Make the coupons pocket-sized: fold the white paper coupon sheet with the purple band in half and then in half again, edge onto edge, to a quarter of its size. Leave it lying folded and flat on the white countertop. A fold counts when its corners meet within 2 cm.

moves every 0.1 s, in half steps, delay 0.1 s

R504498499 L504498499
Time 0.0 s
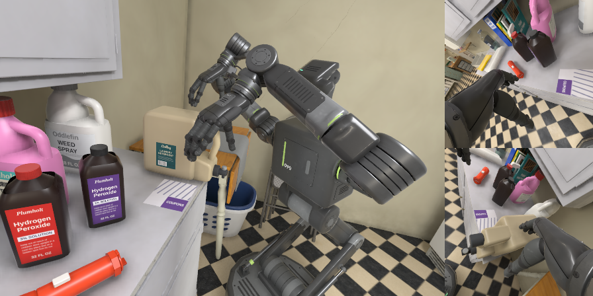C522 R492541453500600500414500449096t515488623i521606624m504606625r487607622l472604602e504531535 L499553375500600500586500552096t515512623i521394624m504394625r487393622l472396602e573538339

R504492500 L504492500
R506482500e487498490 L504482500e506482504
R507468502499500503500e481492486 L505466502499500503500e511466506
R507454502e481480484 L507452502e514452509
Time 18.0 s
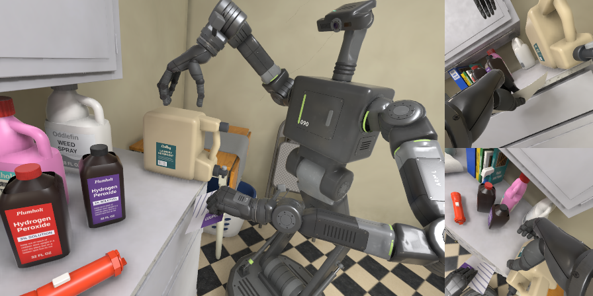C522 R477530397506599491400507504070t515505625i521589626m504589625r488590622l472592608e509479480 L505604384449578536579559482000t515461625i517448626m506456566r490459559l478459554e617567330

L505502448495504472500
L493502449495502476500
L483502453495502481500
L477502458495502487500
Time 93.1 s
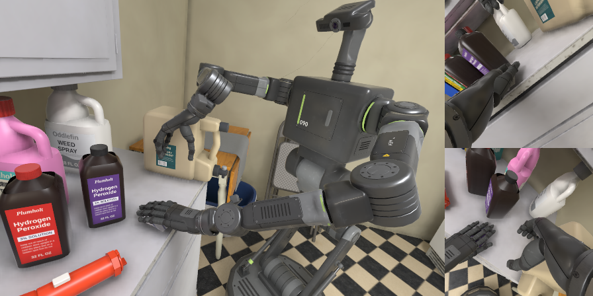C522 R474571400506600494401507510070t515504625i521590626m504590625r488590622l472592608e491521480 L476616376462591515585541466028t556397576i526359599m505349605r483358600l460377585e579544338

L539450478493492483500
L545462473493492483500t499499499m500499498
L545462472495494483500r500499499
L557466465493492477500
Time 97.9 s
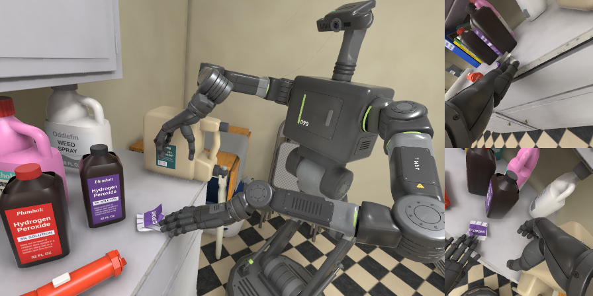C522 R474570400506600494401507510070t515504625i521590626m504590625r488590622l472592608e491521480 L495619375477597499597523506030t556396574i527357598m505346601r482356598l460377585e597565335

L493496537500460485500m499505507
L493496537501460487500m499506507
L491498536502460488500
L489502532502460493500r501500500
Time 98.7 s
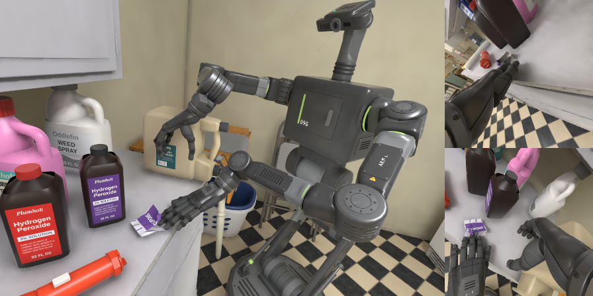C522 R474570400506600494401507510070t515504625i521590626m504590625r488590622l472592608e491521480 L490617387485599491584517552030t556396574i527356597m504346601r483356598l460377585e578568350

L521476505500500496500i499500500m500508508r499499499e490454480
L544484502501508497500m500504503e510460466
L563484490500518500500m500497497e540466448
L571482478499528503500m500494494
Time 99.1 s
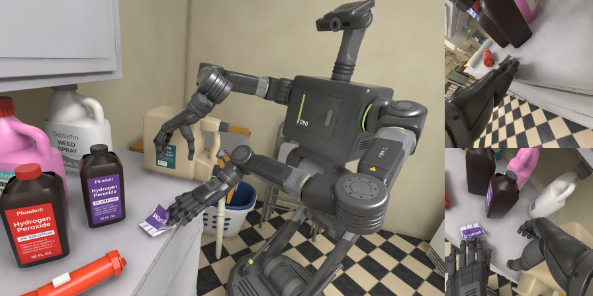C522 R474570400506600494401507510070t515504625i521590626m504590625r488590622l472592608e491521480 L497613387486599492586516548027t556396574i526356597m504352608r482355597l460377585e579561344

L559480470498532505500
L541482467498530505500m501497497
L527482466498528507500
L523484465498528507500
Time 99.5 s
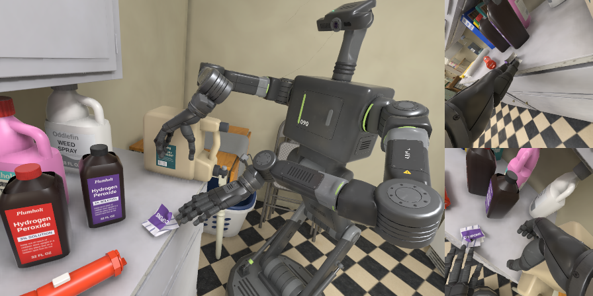C522 R474570400506600494401507510070t515504625i521590626m504590625r488590622l472592608e491521480 L506610380481598493593520530030t556396574i526356597m505347602r482355597l460377585e592556334

L518484463499532509500e570484464
L509486458500534511500
L506488455498536512500
L503490454499536513500
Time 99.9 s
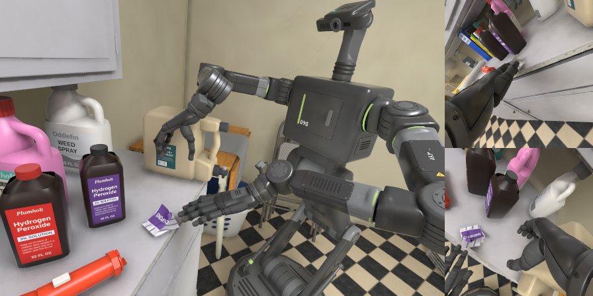C522 R474570400506600494401507510070t515504625i521590626m504590625r488590622l472592608e491521480 L508608372473596498596527508030t556396574i526356597m505347602r482355597l460377585e605552327

L497494454501536514500
L489498455501534514500
L485500456501536514500e516478492
L482500460504536516500
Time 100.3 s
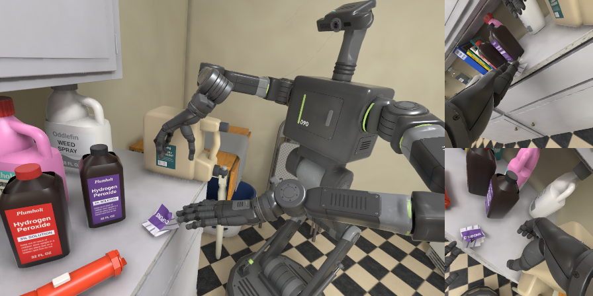C522 R474570400506600494401507510070t515504625i521590626m504590625r488590622l472592608e491521480 L506607363465594505592535484030t556396574i526356597m505347602r482355597l460377585e612547324

L478502461507534517500
L472502462507532517500
L470502462506532515500
L471502464505532513500
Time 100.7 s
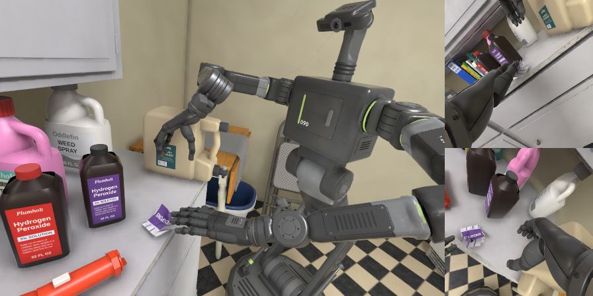C522 R474570400506600494401507510070t515504625i521590626m504590625r488590622l472592608e491521480 L500608356458589518582546466030t556396574i526356597m505347602r482355597l460377585e604536324

L483500479504522509500
L493500494501510504500
L501498504
hold
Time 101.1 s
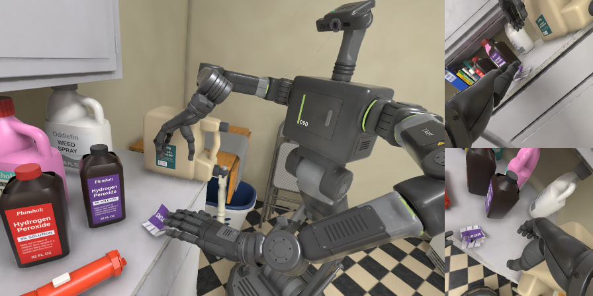C522 R474570400506600494401507510070t515504625i521590626m504590625r488590622l472592608e491521480 L498609353456587524576550459030t556396574i526356597m505347602r482355597l460377585e598533326

hold
Re503482497
Re507458495 L501498502
Re511440496
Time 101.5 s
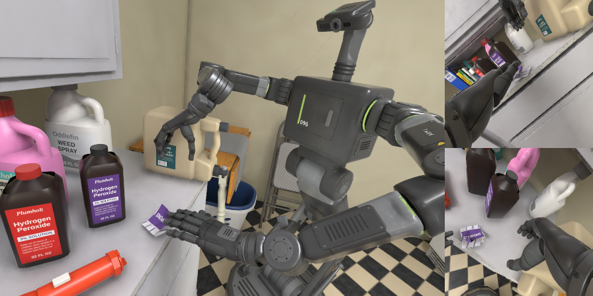C522 R474571400506600494401507510070t515504625i521590626m504590625r488590622l472592608e491518480 L498609353456587523577550459030t556396574i526356597m505347602r482355597l460377585e598533326

Re515434494
Re518436491
Re522436489
Re526438483
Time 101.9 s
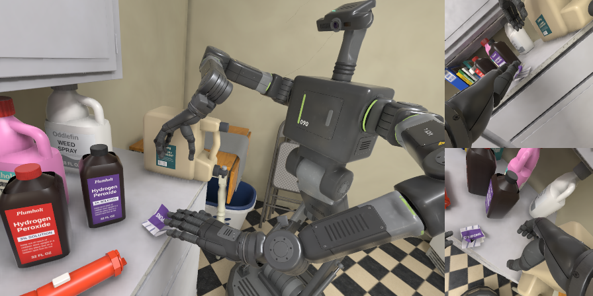C522 R474570400506600494401507510070t515504625i521590626m504590625r488590622l472592608e495505478 L498609353456587523577550459030t556396574i526356597m505347602r482355597l460377585e598533326

Re529438482
Re524454484
hold
hold
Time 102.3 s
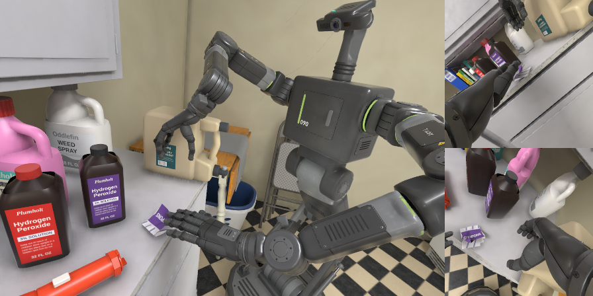C522 R474570400506600494401507510070t515504625i521590626m504590625r488590622l472592608e499496476 L498609353456587523577550459030t556396574i526356597m505347602r482355597l460377585e598533326

hold
hold
Lt505504502i499503503m499503503
Lt521524515i496512513m499527518r501514512l500503503
Lt519554533i492522519m499579518r503559523l503525517
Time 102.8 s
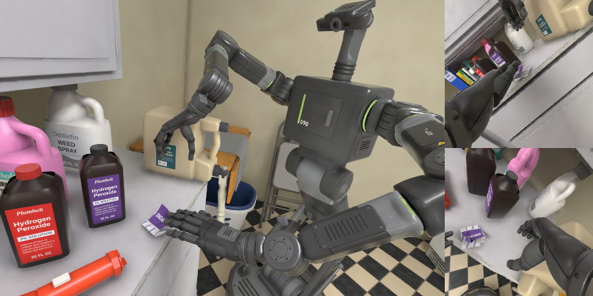C522 R474570400506600494401507510070t515504625i521590626m504590625r488590622l472592608e499496476 L498609353456587523577550459030t558398576i526358599m504349605r482355598l460378586e598533326

Lt492580545i491530521m501600480r506595497l513567511
Lt447589535i493527515m502573455r507584456l517577478
Lt443564516m502529460r508542448l512553460
Lt465535501r502508471
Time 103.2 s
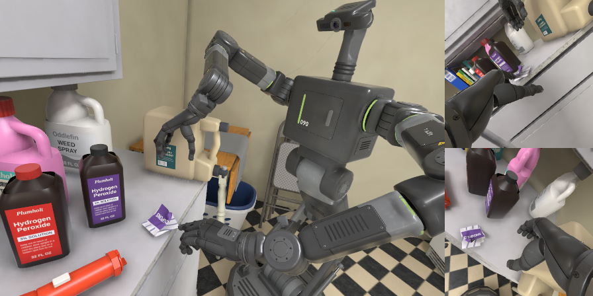C522 R474570400506600494401507510070t515504625i521590626m504590625r488590622l472592608e499496476 L498609353456587523577550459052t542490626i516391623m505454586r490458583l472457584e598533326

Lt489514497m501502493r499500492l504501488
Lt493505498m500500495r500500498l502500495
Lt494502499l501499496
Lm500500499r500500499
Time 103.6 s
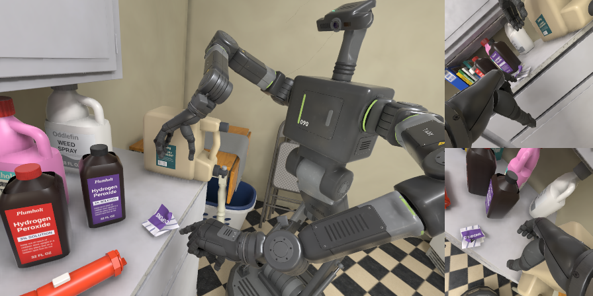C522 R474570400506600494401507510070t515504625i521590626m504590625r488590622l472592608e499496476 L498609353456587523577550459071t517512623i515395624m506456575r490460567l479462562e598533326

hold
hold
hold
hold
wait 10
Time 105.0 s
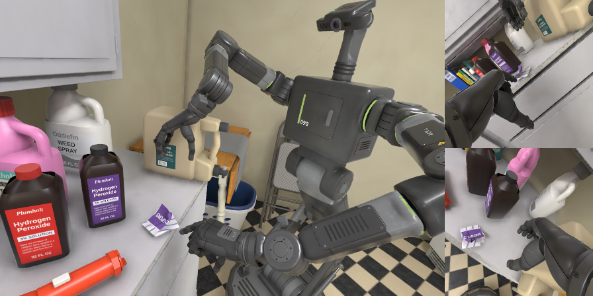C522 R474570400506600494401507510070t515504625i521590626m504590625r488590622l472592608e499496476 L498609353456587523577550459072t515512623i515395624m506456574r490460566l479461560e598533326

hold
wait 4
R511510485504504500500 L497494510504502505500t500493502i500506502
R520522469510508498500 L493492516507506508500t500488502i500512502
R527532455512510497500e511544425 L492490518510508509500t500484501i500515501
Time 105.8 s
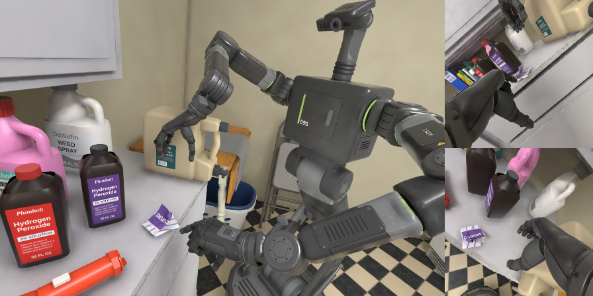C522 R476573397506600497401507513070t515504625i521590626m504590625r488590622l472592608e500497471 L497608354455585526575552459062t515506625i515401626m506456574r490460566l479461560e598535326

R528532452512510497500e513550428 L492490518512506508500i500511500
R534542454508510499500e518546431 L493492520512506508500t500491499i500509499
R538550455503510501500e523542433 L492490523511506511500t500490500i500511500
R540558454500510500500e523552437 L488486520510506509500t500488500i500511500
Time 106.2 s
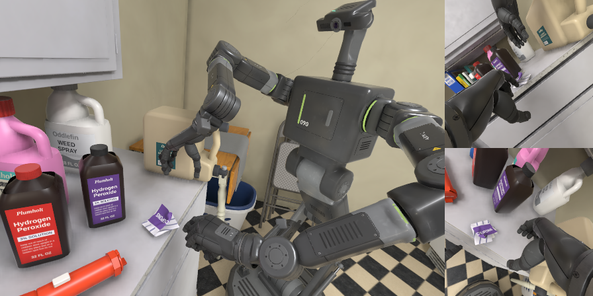C522 R482581388508600503402507520070t515504625i521590626m504590625r488590622l472592608e503506457 L495606358451580535570560460040t515491624i515416625m506456574r490460566l479461560e597538327

R538562455498510501500e520568441 L484486513511506506500t500494500i500503500m500500499r500500499l500500499
R533566459498512501500e516584448 L480484508513506506500t500501500i500501500m500500501r500501500l501500500
R527572466498512501500e516592459 L481488505513506506500t500498500i500502500m500500501r500500501
R515564479500510500500e513580473 L481486507511504506500t500498500i500505500m500500499r500499500l500500499
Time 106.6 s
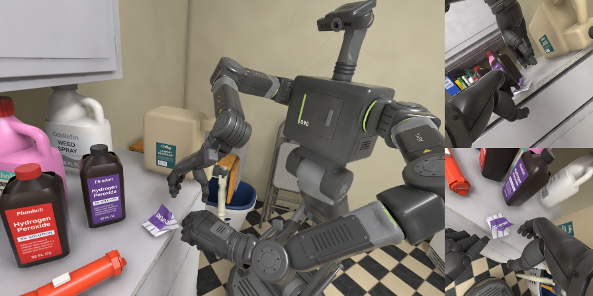C522 R488594379508600502404507528070t515504625i521590626m504590625r488590622l472592608e507521447 L492604360449575543565566463032t515486624i515422625m506457575r490460566l479461560e593540329

R505548491e507562486 L481486507511504506500t500499500i500502500m500500499r500499500l499500500
R500524500e502534499 L480484508511504506500t500498500i500502500l499500500
R499506503e500518500 L480484508511506506500i500499500m500500501l500500501
Re501504497 L478488511515506505500l501500500
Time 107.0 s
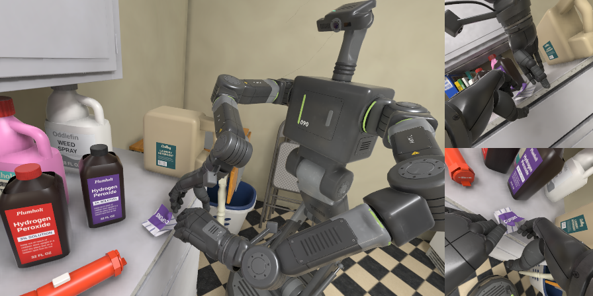C522 R489601377508600502405507530070t515504625i521590626m504590625r488590622l472592608e507529446 L488601361448569550561571466028t515483624i515425625m506457574r490459566l478461560e589543332

L474490510516506502500
L470490512518504502500
L471490514516504502500
L472492515515504500500
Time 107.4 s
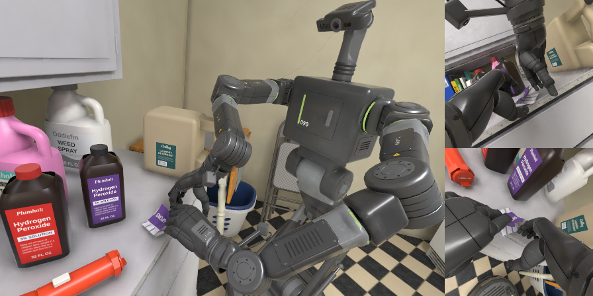C522 R488601377508600502405507530070t515504625i521590626m504590625r488590622l472592608e507529446 L482599363449562560559576472028t515483624i515423625m506457574r490459566l479461560e582547337

L472494517513504499500
L482496514
L492498507
hold
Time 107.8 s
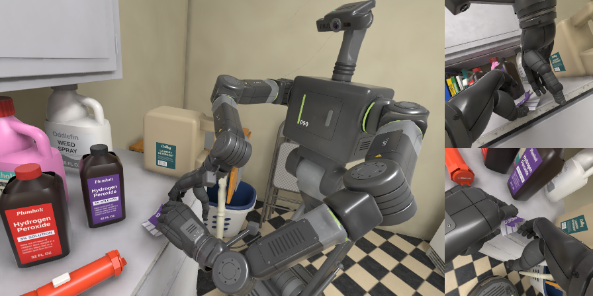C522 R488601377508600502405507530070t515504625i521590626m504590625r488590622l472592608e507529446 L478599365450558564559577475028t515483624i515423625m506457574r490459566l479461560e578550341

hold
hold
R496510500e503520497
R488522496e506536493
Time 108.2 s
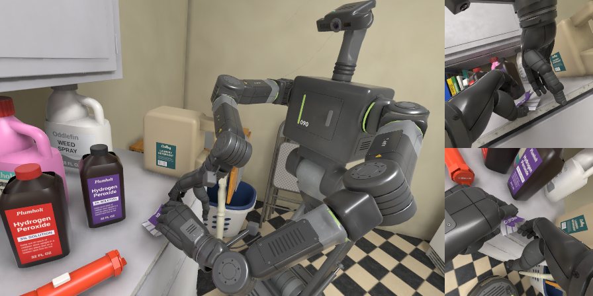C522 R488601377508600502405507530070t515504625i521590626m504590625r488590622l472592608e508530446 L478599365450558564559577476028t515483624i515423625m506457574r490459566l479461559e578550341

R490526495e507540495
R493518498e504528500
R499510503e502522499
R501506504e501518502 L500496504t500499500i500501500
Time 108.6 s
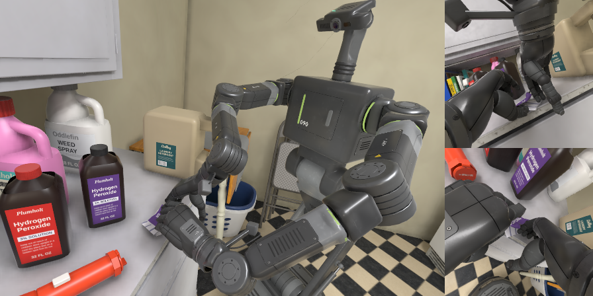C522 R487605376507600502405507530070t515504625i521589626m504590625r488590622l472592608e508536445 L478599365450558564559577476028t515483624i515423625m506457574r490459566l479461559e578550341

R501508504 L490500513502498499500t500495499i500505499m500500499r500500499l500500499
L478502521503496497500t500498500i500502500m500500499r500501500l500500501
L472504526505496496500t500498500i500502500l500500501
R500506504i501500499 L471504524506494493500t500495500i500505500m500500498r500500499l500500499
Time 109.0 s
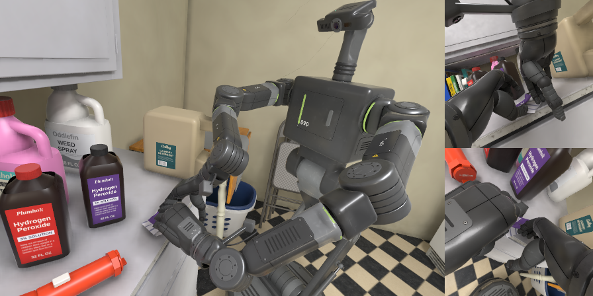C522 R487605376506600502405505530070t515504625i520589626m504590625r488590622l472592608e508537445 L475599368450558564560577478024t515480624i515426625m506457574r490460566l479461560e575551343

L473506524508494493500t500496500i500504500m500500501r500499500l500500499
L474506521508494493500m500500501
L478508520509496494500t500493499i501507499m500500499r500500498l501500498
Ri501501501m500500501 L481506516507494495500t500497500i500504500m500500501r500501500l500500501
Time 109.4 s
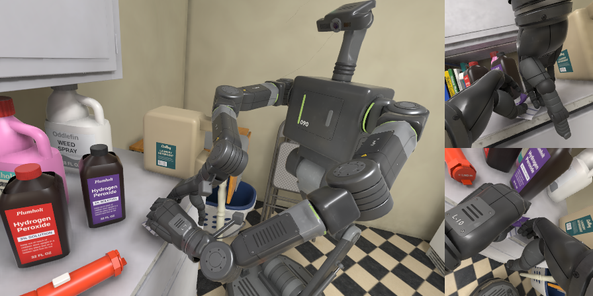C522 R486606376506600502405505530070t515504625i521589625m504590625r488590622l472592608e508537445 L470601372450557566565575485016t515475624i516431625m506457573r490459565l479461559e572554348

L485506512507494495500t500497500i500504500l500500501
L490506506505494496500t499498501i499502501
Ri501502500 L494508500503496497500t500497500i500504500
L497506499503498497500t500496500i500505500
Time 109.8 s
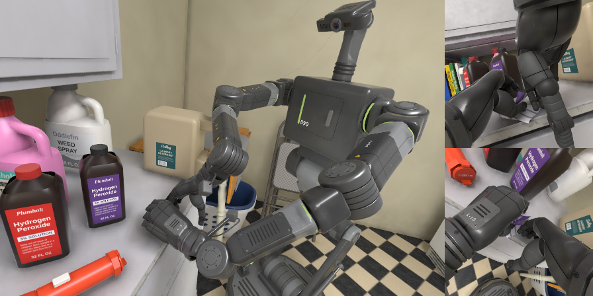C522 R486605376506600502405505530070t515504625i521589625m504590625r488590622l472592608e508537445 L467603373450556566567573490010t515471624i515436626m506457574r490460566l478461559e570556350

L502506499t500495500i500506500
L504504500
L506504500t500496500i501505500
L506504500t500496500i501506500
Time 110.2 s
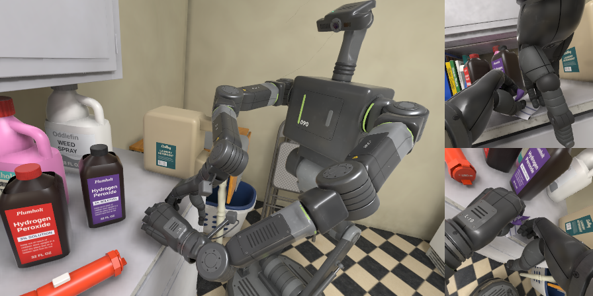C522 R486605376506600502405505530070t515504625i521589625m504590625r488590622l472592608e508537445 L468604372450555567568573490002t515466624i516442626m506457575r490460566l478461559e570557351

Lt500495500i501506500
Ri501502501m500499500 Lt500496500i501506499
Lt500495500i501506499
Lt500495500i501506499
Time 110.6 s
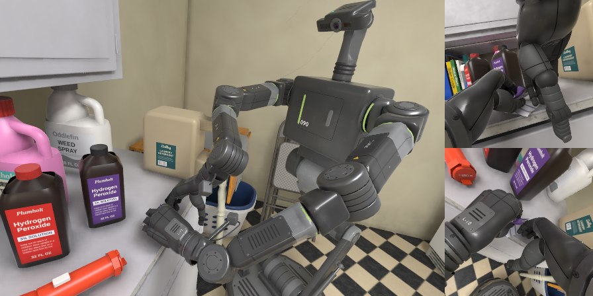C522 R487605376506600502405505530070t515504625i521589626m504589625r488590622l472592608e508537445 L468605372450555567568573490000t515462625i517447626m506457575r490460566l478461559e571557351

Lt500494500
Lt500492499
Ri501503499m500501500 Lt500492497i500506498m500500499
Lt500488495i501511496m500500497r500499498l501499498
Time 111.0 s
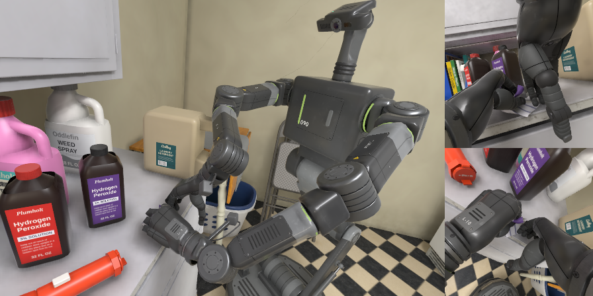C522 R487605376506600502405505530070t515504625i521589626m504589625r488590622l472592608e509537445 L468605372450556567568573490000t515461626i517448626m506457575r490460566l478461559e571557351

Lt501487495r500500497
R501504504 Li502511496m500500497r500500497l501500497
R504492505e495506510 Lt501485496m500500497r500500497l500500498
R506478509499498498500e490506513 Lm500500497r500500497l500500498
